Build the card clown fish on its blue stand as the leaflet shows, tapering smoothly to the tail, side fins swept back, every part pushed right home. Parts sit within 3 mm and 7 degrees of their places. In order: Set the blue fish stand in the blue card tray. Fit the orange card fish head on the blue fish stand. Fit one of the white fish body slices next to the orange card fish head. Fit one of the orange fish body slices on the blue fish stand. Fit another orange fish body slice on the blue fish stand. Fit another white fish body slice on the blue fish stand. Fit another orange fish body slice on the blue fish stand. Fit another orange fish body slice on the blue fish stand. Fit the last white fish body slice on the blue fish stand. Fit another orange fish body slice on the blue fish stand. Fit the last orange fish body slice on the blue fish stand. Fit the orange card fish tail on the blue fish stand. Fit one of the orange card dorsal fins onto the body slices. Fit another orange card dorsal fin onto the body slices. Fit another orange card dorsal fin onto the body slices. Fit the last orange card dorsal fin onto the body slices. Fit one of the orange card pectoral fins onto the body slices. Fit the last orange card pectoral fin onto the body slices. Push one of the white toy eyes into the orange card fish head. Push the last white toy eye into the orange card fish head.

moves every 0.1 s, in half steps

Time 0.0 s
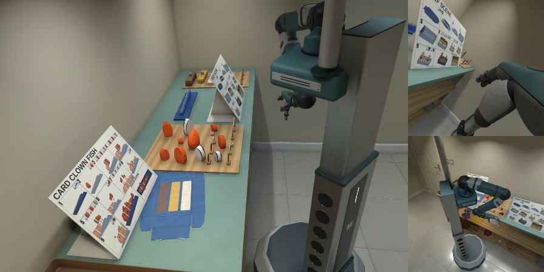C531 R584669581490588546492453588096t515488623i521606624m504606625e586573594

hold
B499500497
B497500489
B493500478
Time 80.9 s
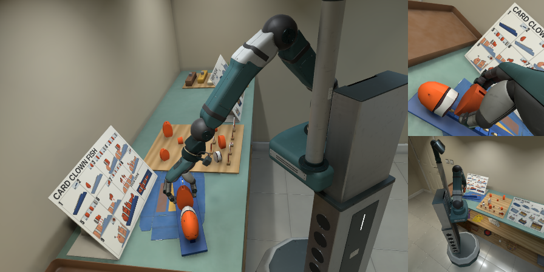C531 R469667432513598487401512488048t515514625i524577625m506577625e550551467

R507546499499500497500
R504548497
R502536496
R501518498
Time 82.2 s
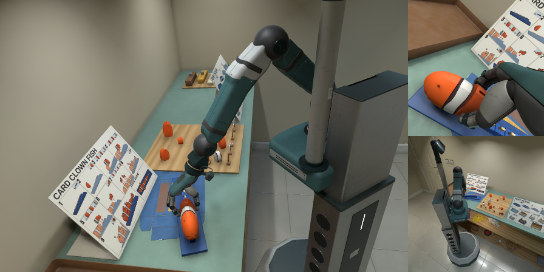C531 R470679430514598486401512488048t515514625i524577625m506577625e544557464

R500512500
R500512500
R500512500
R500510500
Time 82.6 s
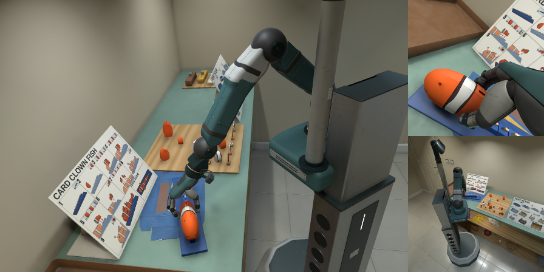C531 R470682430514598486401512488048t515514625i524576625m506577625e542558463

hold
R500500500
hold
hold
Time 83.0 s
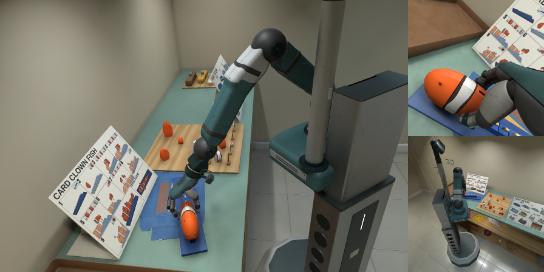C531 R470682430514598486401512488048t515514625i524576625m506577625e542558463

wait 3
Rt501507499i499497499m500497499
Rt500499500i500499500m500499500
Rt500498500i500502500m500502500
Rt500496500i500504500m500504500
Rt500491500i500512500m500512500
Rt500491500i500511500m500511500
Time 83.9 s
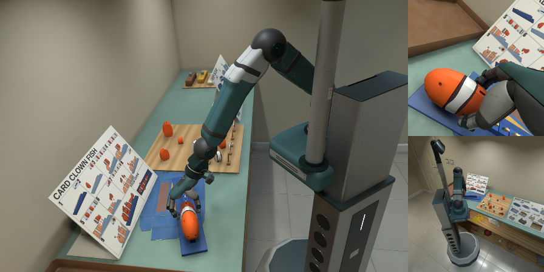C531 R470682430514598486401512488059t515508625i524582625m506582625e542558463

Rt500496500i500507500m500507500
hold
hold
hold
R500488500
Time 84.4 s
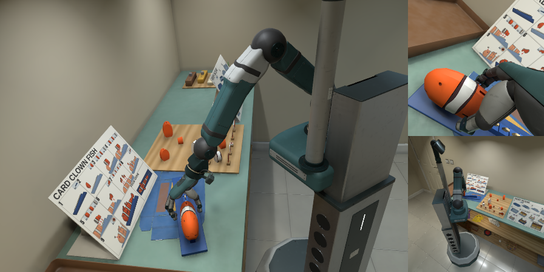C531 R470682430514598486401512488070t515504625i524589625m506589625e542558463

R502466501
R502440501
R502414501
R483418489504490504500
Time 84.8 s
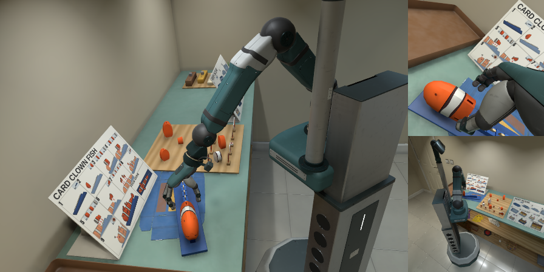C531 R470667430513598487401511487070t515504625i524589625m506589625e549552466

R453448469513470513500
R428478457521456520500
R419494452525450522500
R420498455524450523500
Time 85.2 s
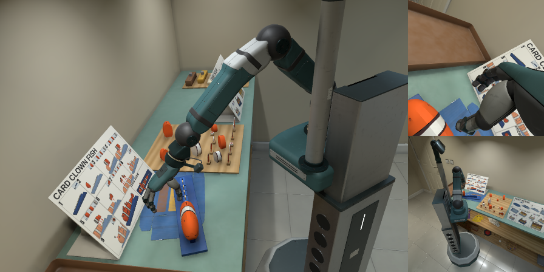C531 R454663421501600505410503457070t515504625i524589625m506589625e545556463

R420498455525452526500
R422502456525454526500
R423506457525454526500
R432504461523460525500
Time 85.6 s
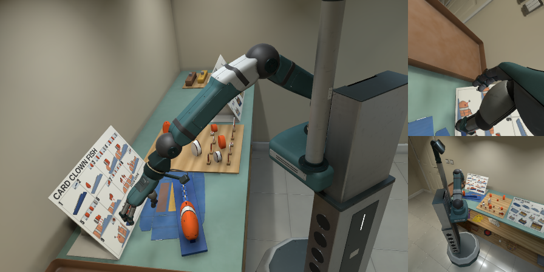C531 R436663413479596521430500429070t515504625i524589625m506589625e536567457

R443500467520466522500
R463498477514476516500
R483498489
hold
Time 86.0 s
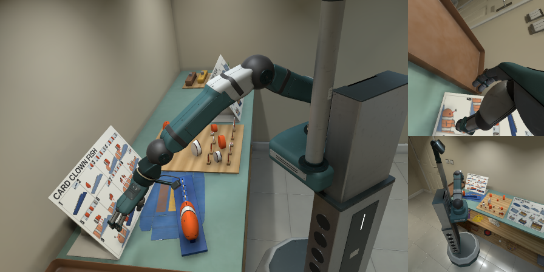C531 R429662409467591525440500420070t515504625i524589625m506589625e533573454

hold
hold
B499500497
B496500488
B492500475
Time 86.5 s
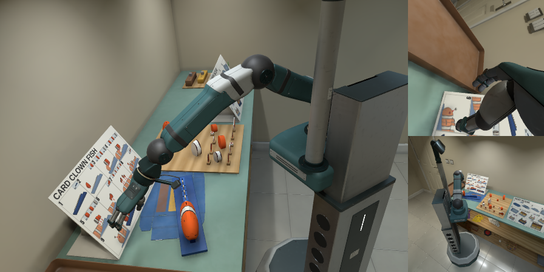C531 R428662411467591525439500421070t515504625i524589625m506589625e533573455

B488500462
R499500502 B484501451
B481501441
R501500503 B479501434
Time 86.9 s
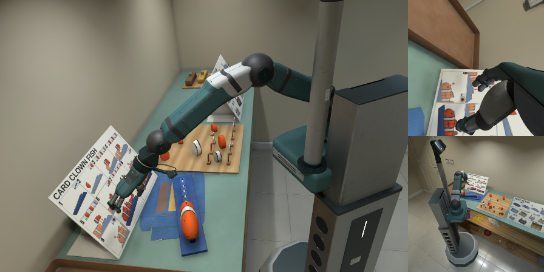C531 R424662430471591529429500430070t515504625i524589625m506589625e534573459

B477502428
B475502423
B475502423
R500500500500500500500 B476502425
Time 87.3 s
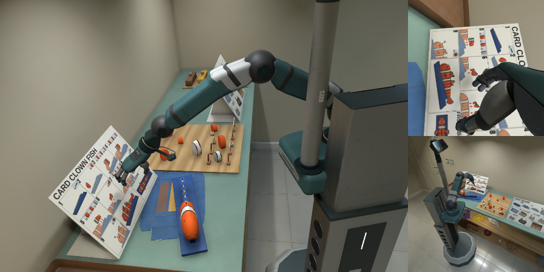C531 R424662462478591535415500448070t515504625i524589625m506589625e537573465

B477502428
B478502434
B481501442
R501500498 B484501452
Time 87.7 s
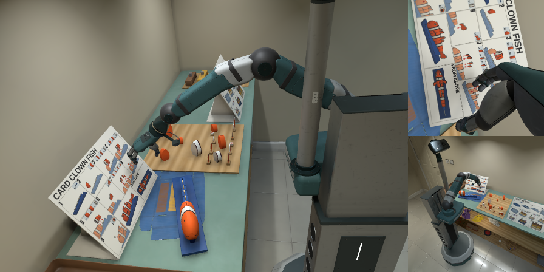C531 R429662490486591539406500466070t515504625i524589625m506589625e541573471

B488501463
R500498500 B492501475
R499498497 B496501489
R499500497 B503500498
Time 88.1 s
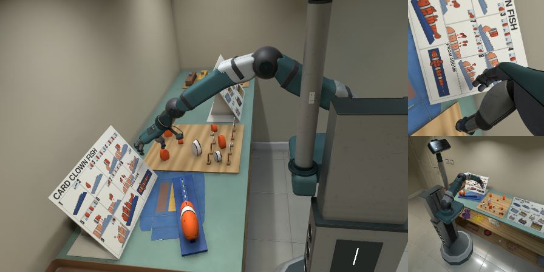C531 R433662500489591540404500474070t515504625i524589625m506589625e543573472

B512500501
B523500500
B534500499
B543500498
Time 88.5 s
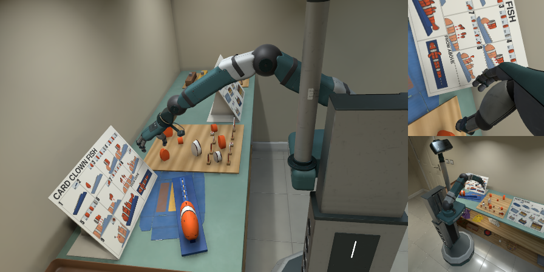C531 R434662509489591540404500473070t515504625i524589625m506589625e544573481

B551500499
B558500499
B563500499
B566500498
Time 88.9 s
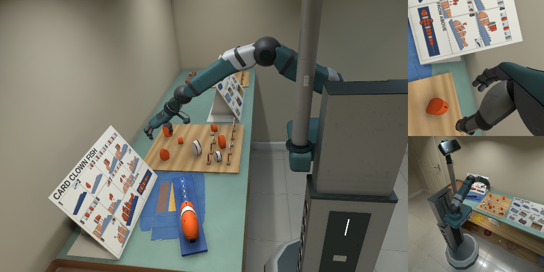C531 R438662533489591540404500474070t515504625i524589625m506589625e548573505

B567500499
B566500499
B564500499
B559500499
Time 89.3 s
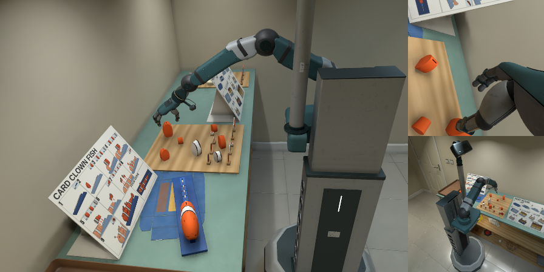C531 R444663562489591540403500474070t515504625i524589625m506589625e553573534

B553500499
B545500499
B536500500
B526500500
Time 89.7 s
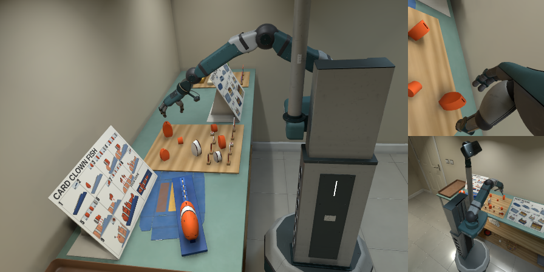C531 R447663582489591539403500474070t515504625i524589625m506589625e556574554

B515500500
hold
hold
hold
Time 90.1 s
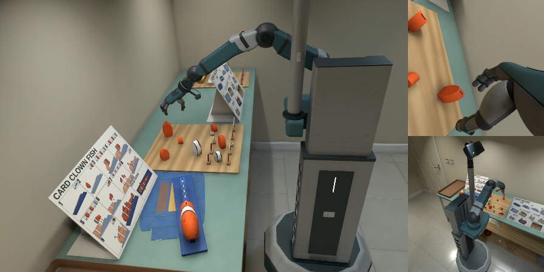C531 R448662586489591540403500474070t515504625i524589625m506589625e557574557

hold
hold
hold
R486510502t500496500i500504500m500504500
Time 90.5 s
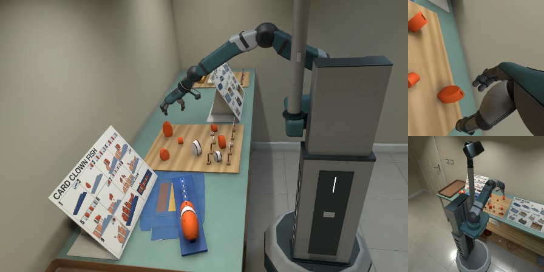C531 R448662586489591540403500474070t515504625i524589625m506589625e557573557

R469522504t500485499i500516499m500516500
R452536507t500485499i500516499m500516500
R444540508t500490498
R456540507
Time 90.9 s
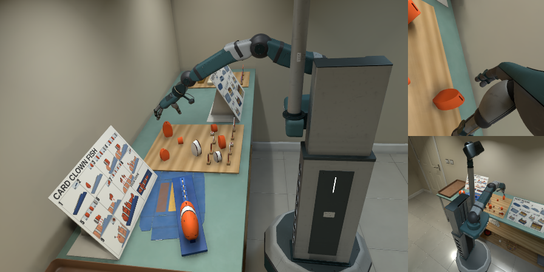C531 R438669587490591539403500474096t515490623i524606624m506605626e551586559

R472534506
R487520503
hold
R501500498502498501500
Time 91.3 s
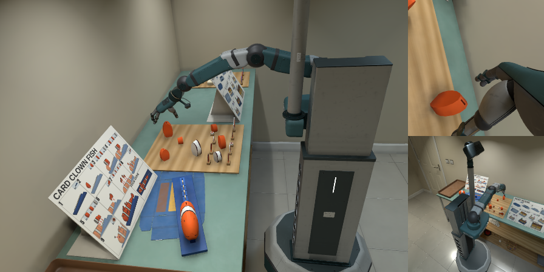C531 R435674588490591539403500474096t515488623i524606624m506606625e548594559

hold
hold
hold
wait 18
R501518503t500508502i500496501m500496500
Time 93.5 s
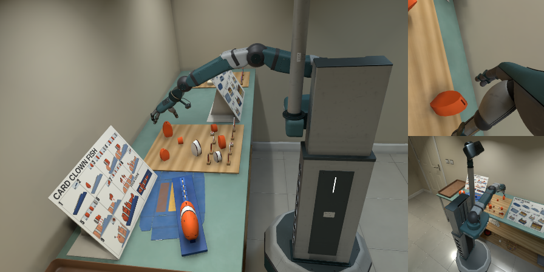C531 R435674588489591540404500473096t515488623i524606624m506606625e548593559

R501540503t500517502i500488501m500488500
R501556503i500487501
R499562502t500511500i500489500m500488500
R499552502t501500500i499500500m500499500
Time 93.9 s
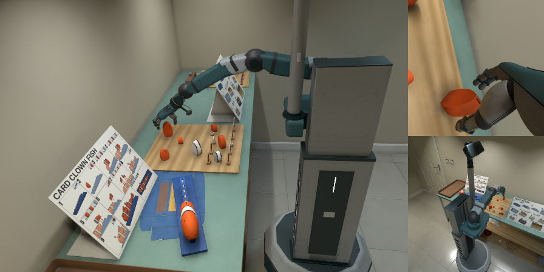C531 R435685588489591540404500473072t515505625i524592626m506593625e546600560

R500538500t501511500i499494501m500493500
R500520500t500503500i500499500m500498500
R501506498499500502500t500514499i500493500m500493499
Rt500496499i501500499m500498500
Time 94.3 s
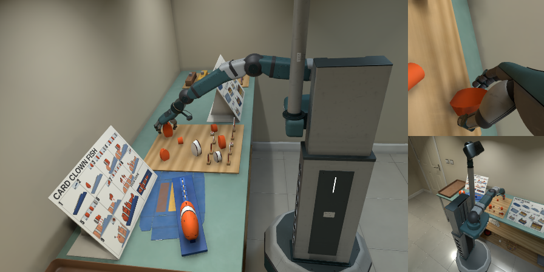C531 R435690589489591540404500474061t515512625i523588626m506588625e545604560

Ri500499499
R500500500500500500500
Rt500504500i500495500m500495500
Ri500494500
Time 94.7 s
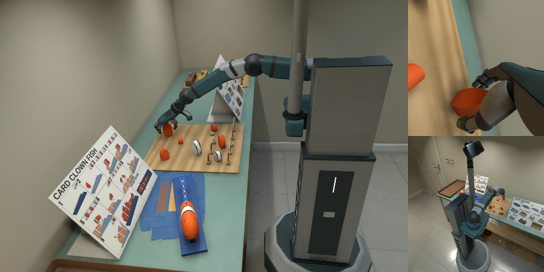C531 R435690588489591540404500474062t515508624i524586625m506586625e545604560

Ri500494500m500495500
Rt500504500i500495500m500495500
Rt500504500i500495500m500495500
Ri500495500m500495500
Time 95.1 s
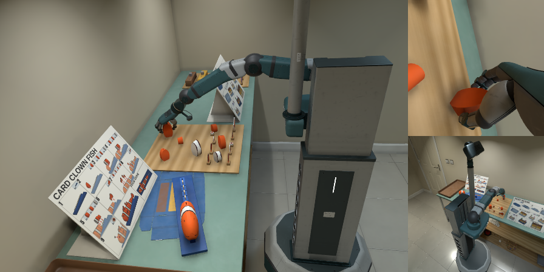C531 R435690588489591540404500474049t516515624i524579625m506579625e545604560

Rt500504500i500495500m500495500
Rt500502500i500499500m500499500
Rt500508499i500498500m500498499
Rt501513498i500496499m500496498
R500494500t501514498i499495499m500494498
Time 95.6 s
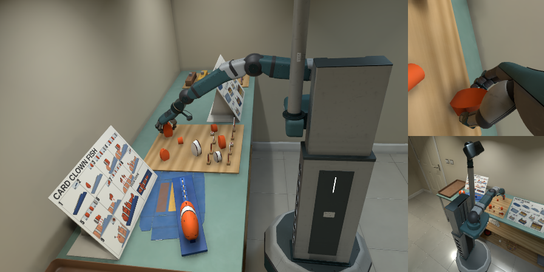C531 R435690588489591540404500474046t515516624i524577625m506577625e545604560

R502474501t501514498i499493499m500492498
R504448500
R515420501496504498500
R529404501488512496500m500493499
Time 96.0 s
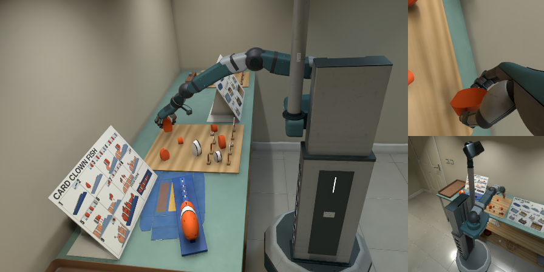C531 R436680589490591539403500475045t516517624i524576625m506577625e547595560

R562422498477528493500
R596454493466540487500
R612478492463548485500
R618490493462552483500
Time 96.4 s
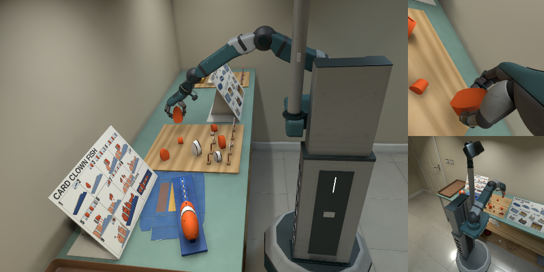C531 R454669586503598519400503501045t516517624i523576625m507577625e557575559

R617494494463552484500
R615492495466554483500
R613492494468556484500
R614494493470556485500
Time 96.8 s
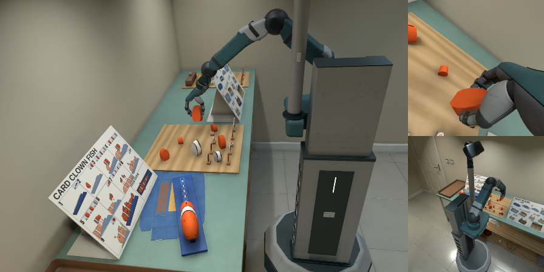C531 R479667583515598489409518537045t516517624i523576625m507577625e568560559

R614496493472556484500
R615496495473558482500
R610496500475558483500
R606496504478558482500
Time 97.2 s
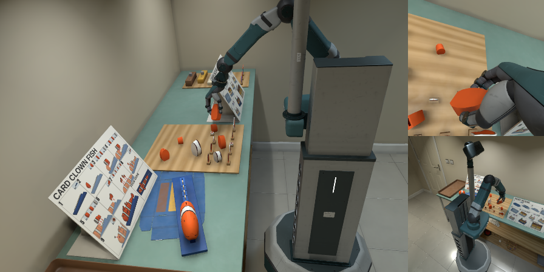C531 R503666581515592464434537566045t516517624i523576625m507577625e580551559

R596496510480560483500
R585494518481560484500
R576494527484560483500
R568494534484560483500
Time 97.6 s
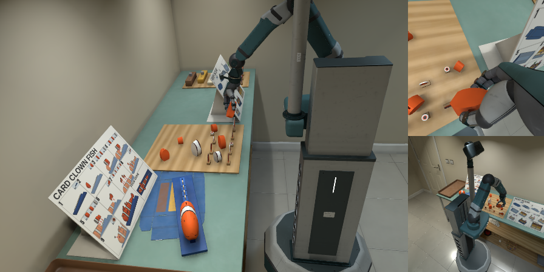C531 R521664583505585447473552581045t516517624i523576625m507577625e589546559

R558496541486562484500
R548496547488562485500
R540494554488562483500
R536494561488562483500
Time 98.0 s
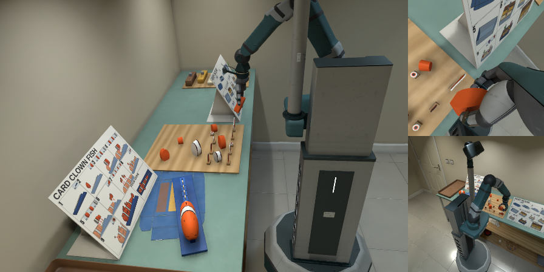C531 R532663592488580441517560578045t516517624i523576625m507577625e592545563

R531496567490562484500
R525496571491560482500
R519496573491560482500
R519496573494560481500
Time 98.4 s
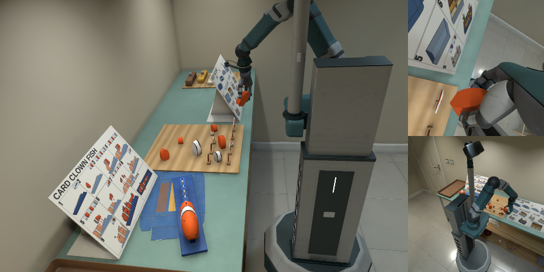C531 R537662608471579445556560557045t516517624i523576625m507577625e592548572

R519494573494560481500
R518494574495560479500
R517494578494560477500
R517496578494558477500
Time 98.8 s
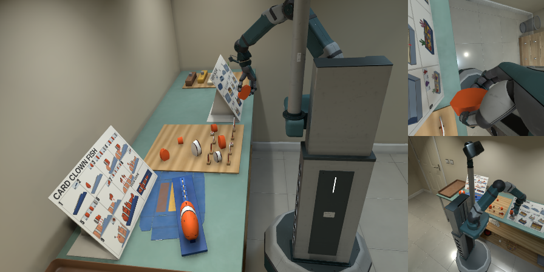C531 R542661625461582457583551521045t516517624i523576625m507577625e590555582

R517494578495558475500
R515492577496558473500
R517492578497556474500
R515492577497552474500
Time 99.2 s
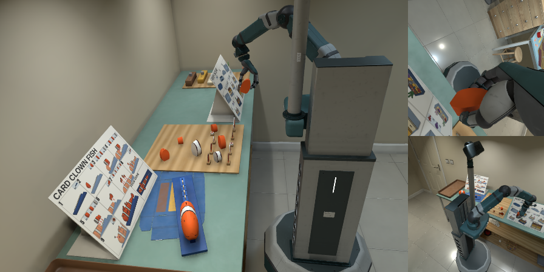C531 R546659643462588471592533481045t516517624i523576625m507577625e587567594

R514492565497544476500
R510496550499534479500
R505498530499520488500
hold
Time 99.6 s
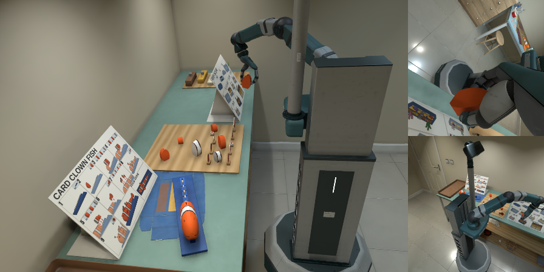C531 R548658654470593478588519457045t516517624i523576625m507577625e585579603

hold
R499500497
hold
B497500500
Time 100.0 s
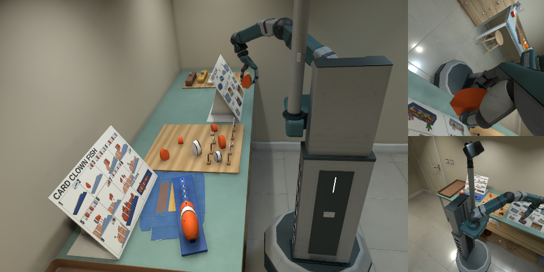C531 R548658654470593478588519457045t516517624i523576625m507577625e585579603

B491500500
B484500500
B477500501
B470500501
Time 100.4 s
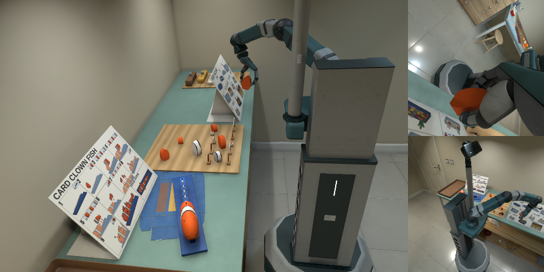C531 R547658648470593478588519457045t516517624i523576625m507577625e584579597

B464500501
B459500501
B453500502
B448500502
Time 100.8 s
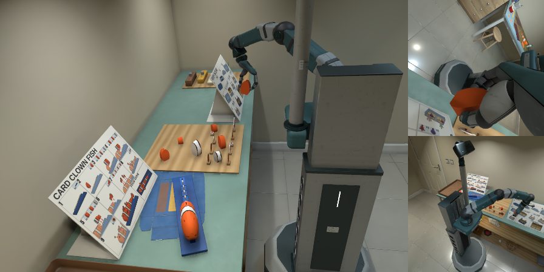C531 R544658631470593478588519457045t516517624i523576625m507577625e581579579

B443500502
B439500502
B436500502
B433500502
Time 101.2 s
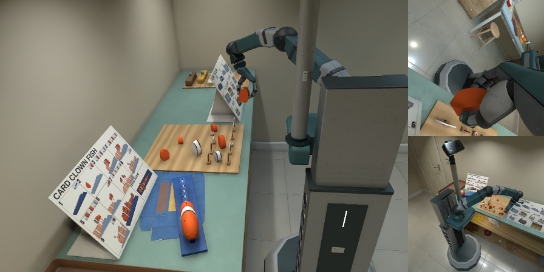C531 R539658604470593478589519458045t516517624i523576625m507577625e576579553

B430500502
B429500502
B428500503
B427500503
